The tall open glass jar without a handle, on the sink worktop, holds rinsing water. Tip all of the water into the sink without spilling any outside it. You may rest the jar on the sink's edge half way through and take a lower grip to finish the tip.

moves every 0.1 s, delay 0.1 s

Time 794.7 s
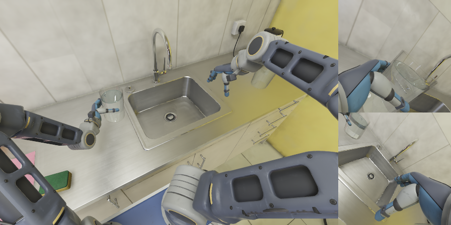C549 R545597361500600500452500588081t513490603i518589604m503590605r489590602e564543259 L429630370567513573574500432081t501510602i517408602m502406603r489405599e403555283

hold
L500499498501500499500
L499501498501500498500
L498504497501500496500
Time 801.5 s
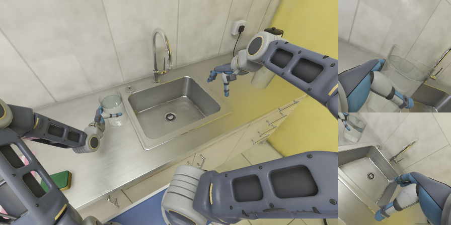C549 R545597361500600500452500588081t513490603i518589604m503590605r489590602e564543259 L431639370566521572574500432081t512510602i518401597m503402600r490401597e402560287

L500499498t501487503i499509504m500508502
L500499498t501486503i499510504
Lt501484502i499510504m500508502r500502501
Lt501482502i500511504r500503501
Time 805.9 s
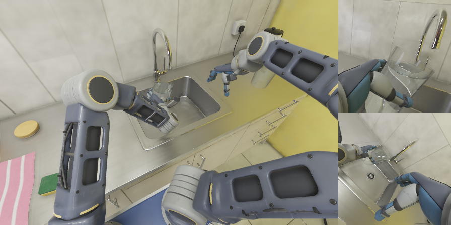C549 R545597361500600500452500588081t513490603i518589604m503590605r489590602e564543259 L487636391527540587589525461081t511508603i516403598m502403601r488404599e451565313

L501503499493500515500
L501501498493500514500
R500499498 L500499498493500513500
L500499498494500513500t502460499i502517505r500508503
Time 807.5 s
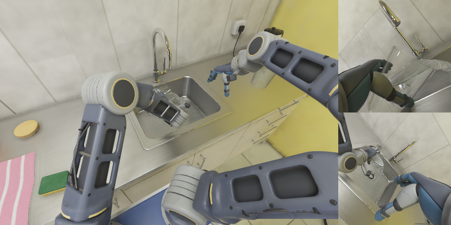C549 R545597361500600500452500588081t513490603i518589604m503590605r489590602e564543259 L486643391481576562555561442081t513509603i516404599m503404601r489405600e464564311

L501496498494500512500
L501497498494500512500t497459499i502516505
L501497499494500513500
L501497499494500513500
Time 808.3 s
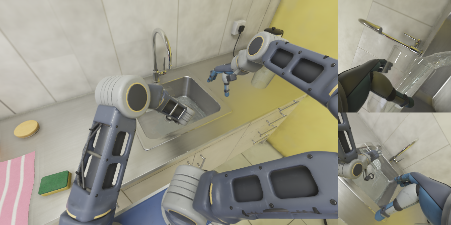C549 R545597361500600500452500588081t513490603i518589604m503590605r489590602e564543259 L485643390450574545529563428081t513509603i518404599m504404601r490405600e471566311

L502499499492500517500t496458498r499508502
L502499499492500516500
L502499500492500515500
L501499500493500514500
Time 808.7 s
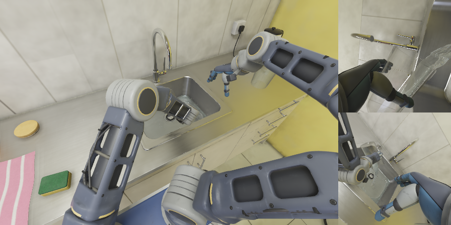C549 R545597361500600500452500588081t513490603i518589604m503590605r489590602e564543259 L485643390433564536514559421081t512509603i518404599m504404601r490404600e477569312

L500499499495500510500
L501499498497500506500
Lt498459499m500514502
hold
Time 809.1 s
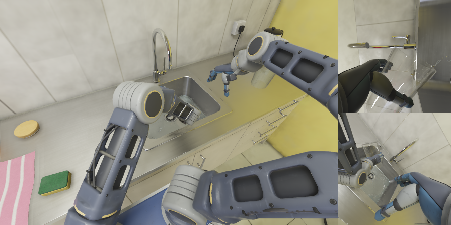C549 R545597361500600500452500588081t513490603i518589604m503590605r489590602e564543259 L485643390423556531505554416081t512509603i518403599m504404601r490404599e480571312

hold
hold
Lt499459499
hold
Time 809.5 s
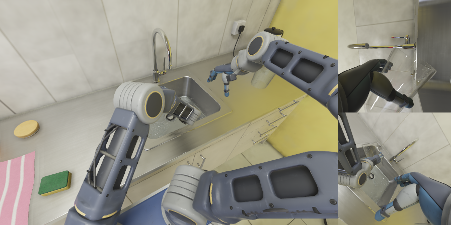C549 R545597361500600500452500588081t513490603i518589604m503590605r489590602e564543259 L486643390423556531505553416081t512509603i518404599m504404601r490404599e480572312

L500497499501500498500
L499497498502500495500
L499497498504500491500
L499497498507500488500e489495501
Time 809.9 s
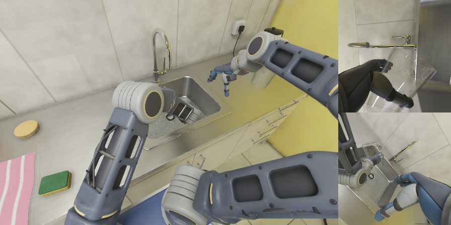C549 R545597361500600500452500588081t513490603i518589604m503590605r489590602e564543259 L486643390425557532506554416081t512509603i518404599m504404601r490404599e479571312

L499497498508500486500t500458499
L498497498508500485500
L499497497508500485500
L499497498509500485500
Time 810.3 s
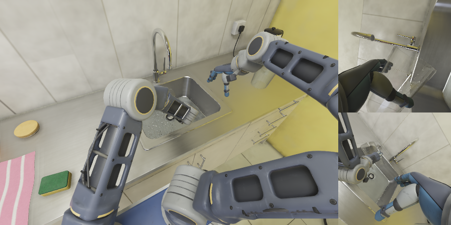C549 R545597361500600500452500588081t513490603i518589604m503590605r489590602e564543259 L485643390439569539519561423081t512509603i518404599m504404601r490404599e474568312

L499497498509500485500
L498497497508500484500
L498497497508500484500
L498497498508500485500
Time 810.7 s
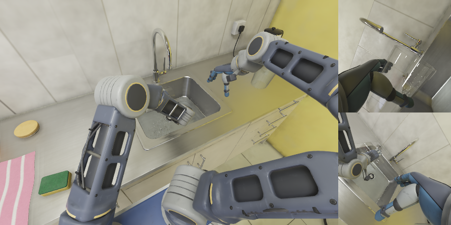C549 R545597361500600500452500588081t513490603i518589604m503590605r489590602e564543259 L485643390456576549534564431081t512509603i518404599m504404601r490404599e470565311

L498496498508500485500
L498494497508500485500
L498491497508500485500
L499489498509500485500
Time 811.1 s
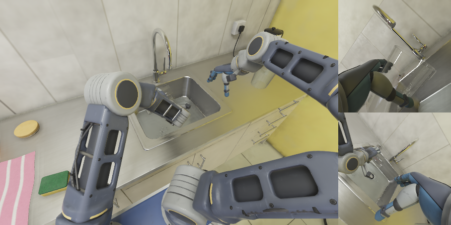C549 R545597361500600500452500588081t513490603i518589604m503590605r489590602e564543259 L485642390475577559550562440081t512509603i518404599m504404601r490404599e465563311

L498489498509500485500
L498487498508500484500
L498484498508500484500t500458499i501515505r498507502
L498484498508500485500e485493496
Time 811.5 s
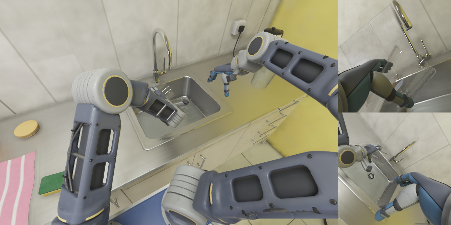C549 R545597361500600500452500588081t513490603i518589604m503590605r489590602e564543259 L485638390491573568562557447081t512509603i518404599m504404601r490404599e461560309

L495485496508501485500e483493495
L489486494507501484500e482490492
L481488492506502484500e478487488
L472490490505504484500
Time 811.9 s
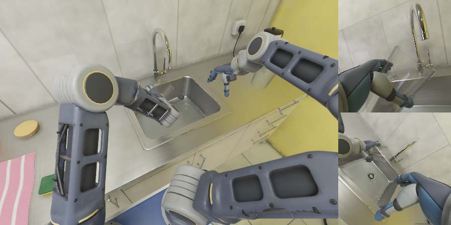C549 R545597361500600500452500588081t513490603i518589604m503590605r489590602e564543259 L483631389510563577576545453081t512509603i518403599m503404601r489404599e453556306

L463494486505505484500
L457497483505505484500
L453499483505506484500
L451499483505507484500
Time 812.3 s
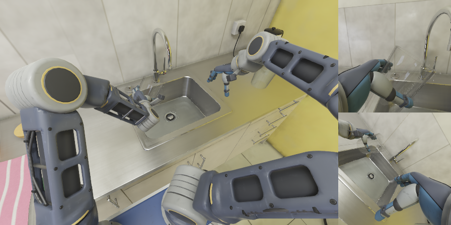C549 R545597361500600500452500588081t513490603i518589604m503590605r489590602e564543259 L471629385528553580582531451081t511509603i518403599m503404601r489404599e439550299

L450500482505508484500t503458499e450501480
L451501482505508484500
L454503483506508485500
L458506485507508486500
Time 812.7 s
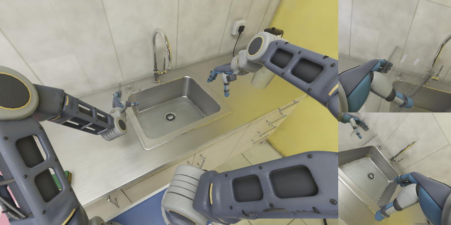C549 R545597361500600500452500588081t513490603i518589604m503590605r489590602e564543259 L449629377548538579582514444081t511509603i518403599m503404601r489404599e418550289

L465509488506507488500
L473510491505506491500
L483511494503505496500
L490511496501504499500
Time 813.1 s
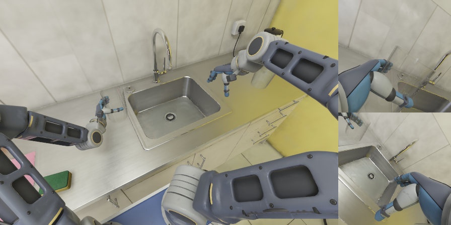C549 R545597361500600500452500588081t513490603i518589604m503590605r489590602e564543259 L432633371564518575576503435081t511509603i518403599m503403601r489404599e399559283

L496510498
L499508499
L501506499t504458499i500515505
L501504499
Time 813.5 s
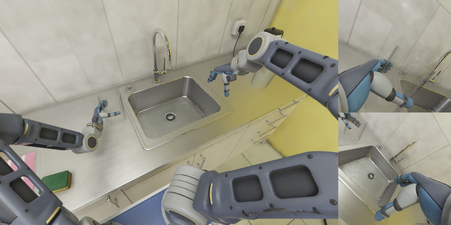C549 R545597361500600500452500588081t513490603i518589604m503590605r489590602e564543259 L429638370566517573574502432081t511509603i518403599m503403601r489404599e394564283

L500502499
L500501499
hold
Lt500458499r500507502
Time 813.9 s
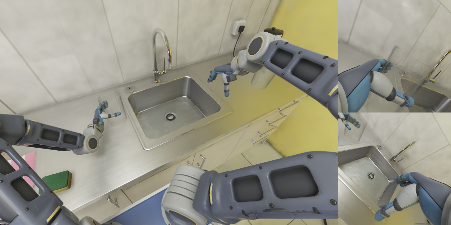C549 R545597361500600500452500588081t513490603i518589604m503590605r489590602e564543259 L429639370566517573574503432081t514509603i517403598m503404601r489404599e393566284

hold
hold
hold
Lt498458499r499506502
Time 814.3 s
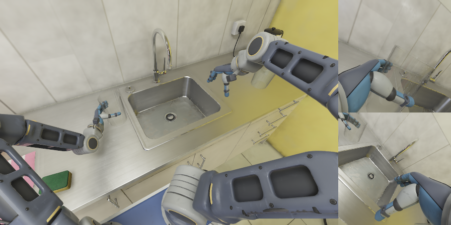C549 R545597361500600500452500588081t513490603i518589604m503590605r489590602e564543259 L429639370566517573574503432081t514509603i518403599m504404601r490404599e393566284

hold
hold
hold
Lt498476502i500508503m500508502r500503501
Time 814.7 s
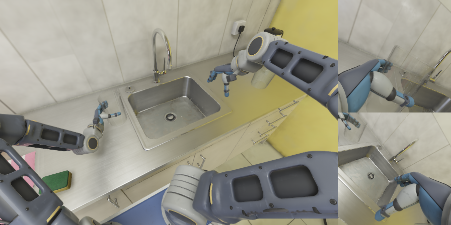C549 R545597361500600500452500588081t513490603i518589604m503590605r489590602e564543259 L429639370566517573574503432081t514509603i518403599m504404601r490404599e393566284

Lt500498500i500501500m500501500r500501500
Lt500502500i500498499m500498499r500498499
L500500499t500504499i500496497m500496497r500496497
Lt500507498i500491493m500491493r500491493
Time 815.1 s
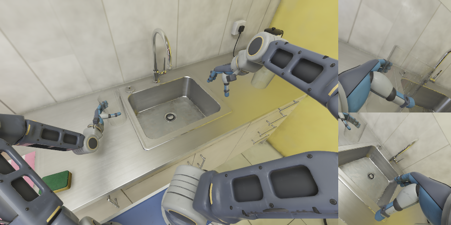C549 R545597361500600500452500588081t513490603i518589604m503590605r489590602e564543259 L429639370566517573574503432081t514510603i518402598m504403601r490404599e393566284

Lt499516490i500489492m500488490r500488491
L501499499t499517488i500492495m500493495r500494496
Lt498510493i500497499m500500501r499499500
Lt498501498i500503502
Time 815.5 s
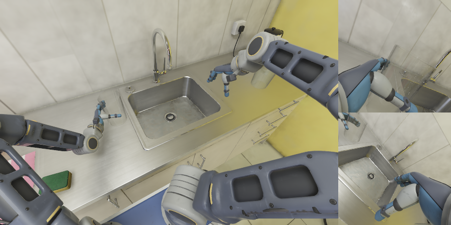C549 R545597361500600500452500588081t513490603i518589604m503590605r489590602e564543259 L429640370566517573574502432081t514522598i518392591m504393593r490394591e393566284

Lt499497502i500506505
Lt500498501i500505504
Lm500501500
hold
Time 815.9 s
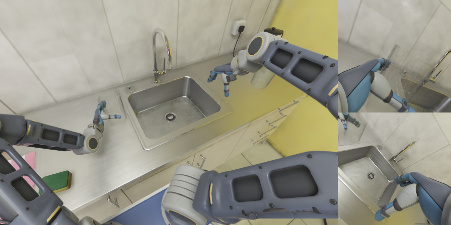C549 R545597361500600500452500588081t513490603i518589604m503590605r489590602e564543259 L429640370566517573574502432081t512526594i518395594m504395596r489395593e393566284

hold
L499499497
L495499493
L489498487
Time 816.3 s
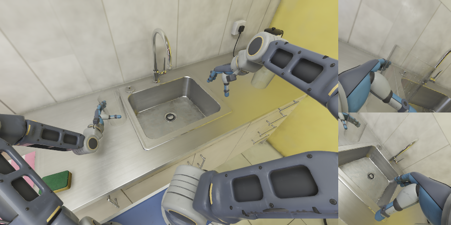C549 R545597361500600500452500588081t513490603i518589604m503590605r489590602e564543259 L429640370566517573574502432081t513526594i518396595m504396596r489395593e393566284

L482496479
L476492473
L472486469
L473481470
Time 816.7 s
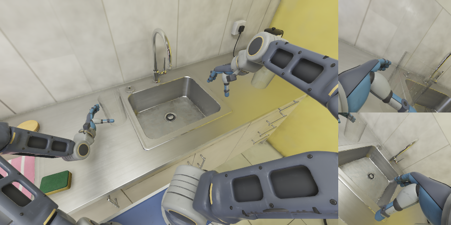C549 R545597361500600500452500588081t513490603i518589604m503590605r489590602e564543259 L423639363566517573574502433081t513526594i518396595m504396596r489395593e390563276

L477478474
L483479481
L490484488
L495490493
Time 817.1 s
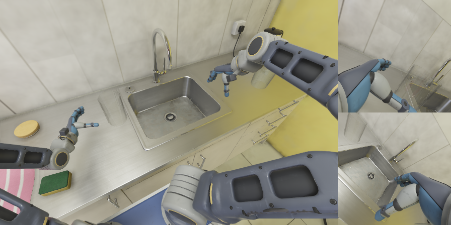C549 R545597361500600500452500588081t513490603i518589604m503590605r489590602e564543259 L411630351566517573574502433081t513526594i518396595m504396596r489395593e392554262

L498495497
hold
hold
hold
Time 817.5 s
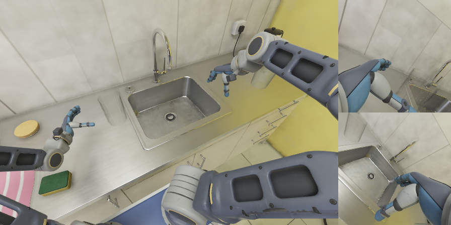C549 R545597361500600500452500588081t513490603i518589604m503590605r489590602e564543259 L410627349566517573574502432081t513526594i518396595m504396596r489395593e393552259

hold
hold
hold
hold
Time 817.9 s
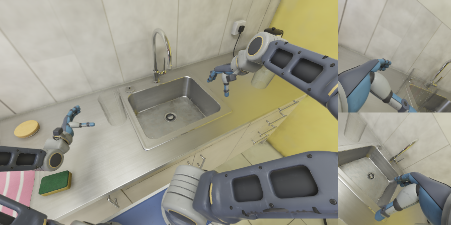C549 R545597361500600500452500588081t513490603i518589604m503590605r489590602e564543259 L410627349566517573574502432081t513526594i518396595m504396596r489395593e393552259

hold
hold
hold
hold
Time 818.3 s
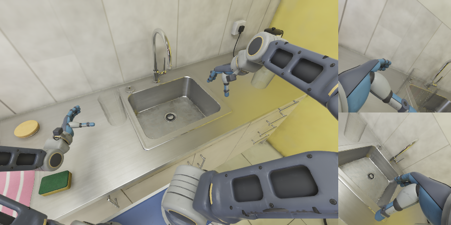C549 R545597361500600500452500588081t513490603i518589604m503590605r489590602e564543259 L410627349566517573574502432081t513526594i518396595m504396596r489395593e393552259

hold
hold
hold
hold
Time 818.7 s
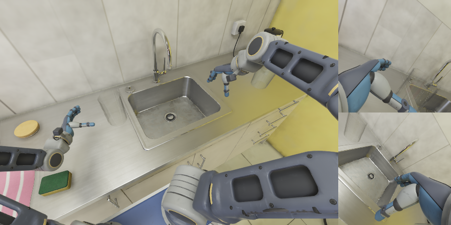C549 R545597361500600500452500588081t513490603i518589604m503590605r489590602e564543259 L410627349566517573574502432081t513526594i518396595m504396596r489395593e393552259

done
